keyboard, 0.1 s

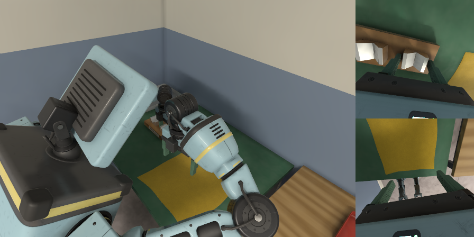R 17 529 490, 0 100 0, 73 0 -69, 110. L -46 706 875, 1 100 0, 62 0 -78, 70. Base. Camera 749, 1 59 81, 100 -2 0

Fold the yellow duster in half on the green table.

L> r3
